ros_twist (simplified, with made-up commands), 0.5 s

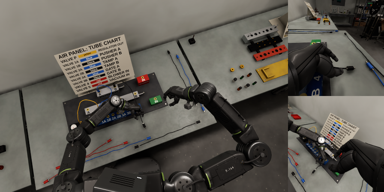R 430 -221 379, -25 35 -90, 82 58 0, 14, tips 12 21 105, 13 58 105, 5 37 62, -8 34 56, -18 33 50. L 447 -77 57, -64 -30 -71, -39 92 -4, 14, tips 12 -21 105, 13 -58 105, 5 -37 62, -8 -34 55, -18 -33 50. Base. Camera 160 -85 1220, 35 -3 -94, -9 -100 -1

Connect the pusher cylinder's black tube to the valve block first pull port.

right_twist: {linear: {x: 0.000, y: 0.000, z: 0.000}, angular: {x: 0.00, y: 0.00, z: 0.00}}
right_gripper: {position: 0.014}
right_thumb: {thumb_x: 0.000, thumb_y: 0.000, thumb_z: 0.000}
right_index: {index_x: 0.000, index_y: 0.000, index_z: 0.000}
right_middle: {middle_x: 0.000, middle_y: 0.000, middle_z: 0.000}
right_ring: {ring_x: 0.000, ring_y: 0.000, ring_z: 0.000}
right_little: {little_x: 0.000, little_y: 0.000, little_z: 0.000}
left_twist: {linear: {x: -0.078, y: -0.037, z: -0.050}, angular: {x: 0.14, y: -0.31, z: -0.03}}
left_gripper: {position: 0.014}
left_thumb: {thumb_x: 0.000, thumb_y: 0.000, thumb_z: 0.000}
left_index: {index_x: 0.000, index_y: 0.000, index_z: 0.000}
left_middle: {middle_x: 0.000, middle_y: 0.000, middle_z: 0.000}
left_ring: {ring_x: 0.000, ring_y: 0.000, ring_z: 0.000}
left_little: {little_x: 0.000, little_y: 0.000, little_z: 0.000}
cmd_vel: {linear: {x: 0.000, y: 0.000}, angular: {z: 0.000}}
